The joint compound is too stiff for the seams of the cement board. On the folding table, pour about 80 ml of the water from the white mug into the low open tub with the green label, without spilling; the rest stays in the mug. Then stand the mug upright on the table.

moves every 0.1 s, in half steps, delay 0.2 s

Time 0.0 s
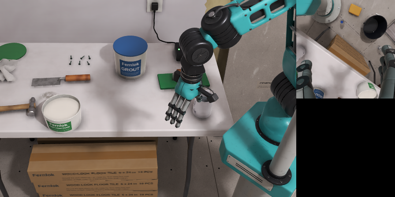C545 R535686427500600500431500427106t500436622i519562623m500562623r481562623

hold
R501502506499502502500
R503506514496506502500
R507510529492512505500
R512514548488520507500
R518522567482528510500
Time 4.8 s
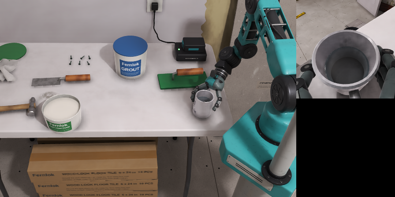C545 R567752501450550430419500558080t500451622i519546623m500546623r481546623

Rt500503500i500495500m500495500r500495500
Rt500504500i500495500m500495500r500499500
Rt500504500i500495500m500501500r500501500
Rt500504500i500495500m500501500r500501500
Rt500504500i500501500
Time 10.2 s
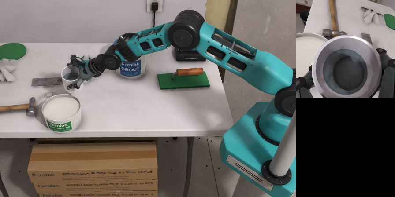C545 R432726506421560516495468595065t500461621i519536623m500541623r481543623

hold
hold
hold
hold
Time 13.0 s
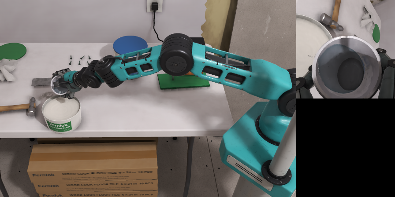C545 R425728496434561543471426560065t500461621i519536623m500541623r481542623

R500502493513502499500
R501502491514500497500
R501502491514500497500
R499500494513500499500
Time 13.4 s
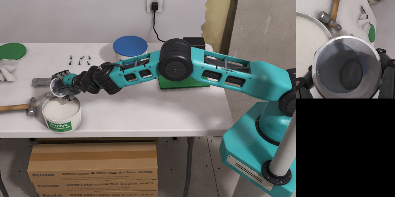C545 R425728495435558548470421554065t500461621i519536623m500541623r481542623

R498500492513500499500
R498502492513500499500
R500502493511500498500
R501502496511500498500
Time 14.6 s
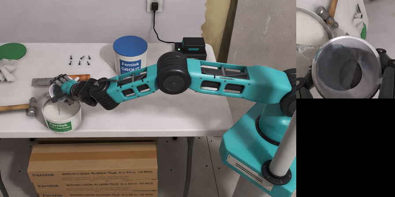C545 R425729492436550558468414540065t500461621i519536623m500541623r481542623

R502492511483500501500
R502486516473500504500
R502486518466500504500
R505486522463500505500
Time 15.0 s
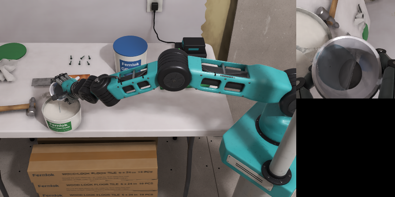C545 R425729493435553555469416545065t500461621i519536623m500541623r481542623

R506490523462500504500
R504490524462500504500
R504492524465498503500
R504494524465498503500
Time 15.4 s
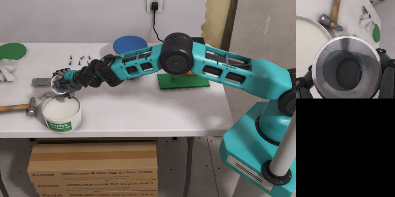C545 R425727497433563539472430566065t500461621i519536623m500541623r481542623

R504496527463500505500
R504498527463500505500
R504498527463500505500
R509498523465500503500
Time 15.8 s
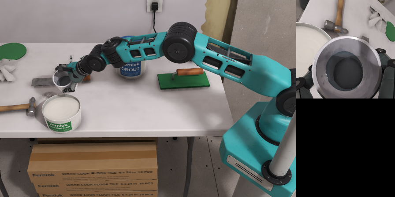C545 R426726503431570518474452584065t500461621i519536623m500541623r481542623

R518498519467498503500
R532496516471498505500
R550496516473500504500
R570496510476500504500
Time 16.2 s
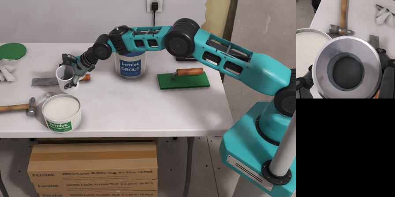C545 R429726507429570500475475593065t500461621i519536623m500541623r481542623

R585502505477500502500
R593510504483500501500
R594520499487500501500
R590536494490498501500
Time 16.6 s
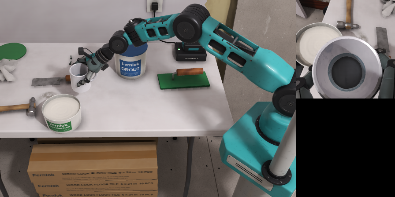C545 R442726508427567489476489596065t500461621i519536623m500541623r481542623

R583552494
R563564496498500499500
R545568496
R527562496
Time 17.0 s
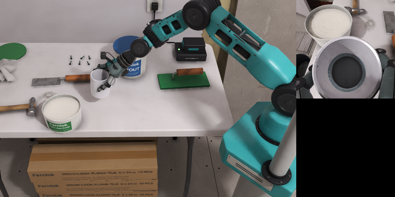C545 R461734507426565484475496597065t500461621i519536623m500541623r481542623

R514550500
R507538500
R503526499
R501516498
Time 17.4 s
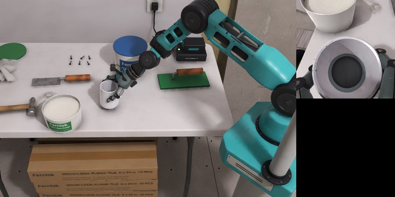C545 R468748507426566484476496597065t500461621i519536623m500541623r481542623

R501510498
hold
R503504499498500499500
hold
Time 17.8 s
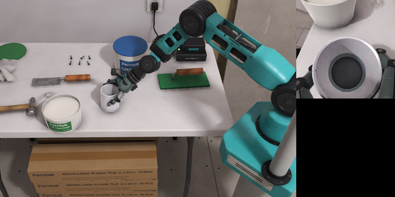C545 R468751507426565484476496597065t500461621i519536623m500541623r481543623

hold
R500506500t500519498i500490500m500488500r500488500
Rt500501500i500500501m500500501r500500501
Rt500499500i500501500m500501500r500501500
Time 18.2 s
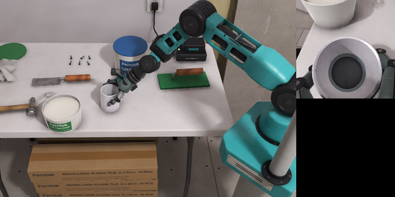C545 R468751507426566484476497597065t500461621i519536623m500541623r481543623

hold
Rt500499500m500500499r500501500
Ri500500499m500501500
Rt500496500i500504500m500505500r500504500
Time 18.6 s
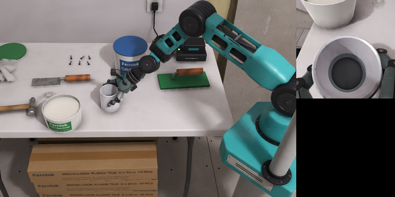C545 R468751507426566484476497597070t500459621i519538623m500543623r481545623

Rt500490500i500512500m500509500r500507500
Rt500488500i500517500m500511500r500510500
Rt500487500m500511500r500511500
Rt500490501i500511500m500510500r500511500
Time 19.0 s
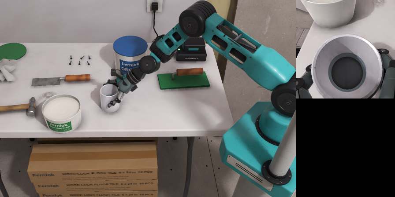C545 R468752507426566484476497597077t500455621i519542623m500547623r481548623

Rt500492500i500505500m500506500r500507500
Rm500501500r500502500
Rm500498500r500498500
Rr500497500
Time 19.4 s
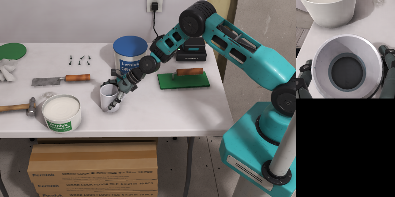C545 R468752507426566484476497597103t500443622i519558623m500560623r481562623

Rr500497500
R504496501
R511492502
R521482504
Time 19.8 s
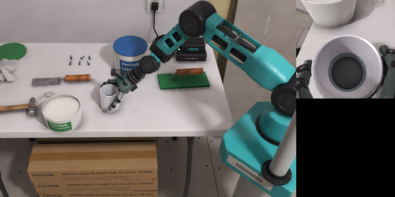C545 R468752507426566484476497597103t500440621i519558623m500558623r481558624

R530468505
R535450509
R537434510
R535422509
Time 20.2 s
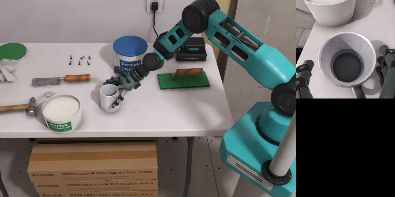C545 R473746508426566484476497597103t500440621i519558623m500558623r481558624

R529416507
R520420506
R512432503
R507450500
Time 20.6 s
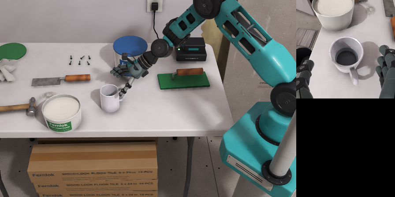C545 R480732509426566484476497597103t500440621i519558623m500558623r481558624

R504468498
R501482498
hold
hold
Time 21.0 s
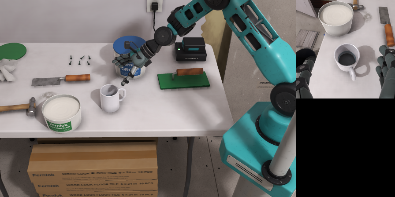C545 R482720509426566484476497597103t500440621i519558623m500558623r481558624

hold
hold
hold
hold
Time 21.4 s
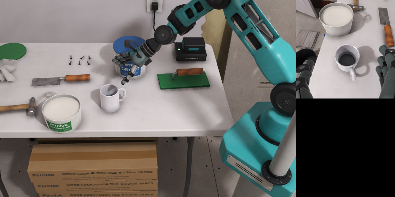C545 R482719509426566484476497597103t500440621i519558623m500558623r481558624

hold
hold
hold
hold
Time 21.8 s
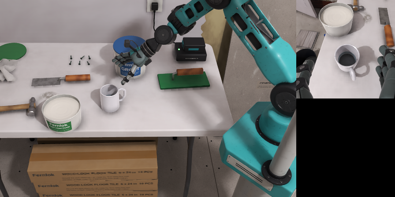C545 R482719509426566484476497597103t500440621i519558623m500558623r481558624

hold
hold
hold
hold
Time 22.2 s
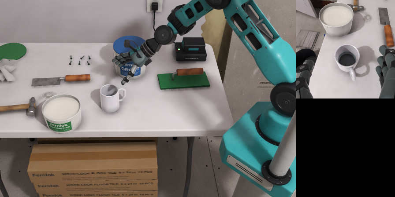C545 R482719509426566484476497597103t500440621i519558623m500558623r481558624

hold
hold
hold
hold
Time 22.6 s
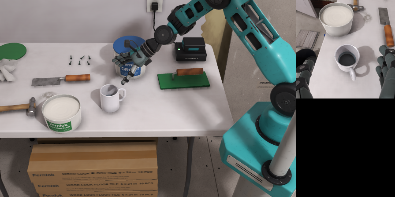C545 R482719509426566484476497597103t500440621i519558623m500558623r481558624

done
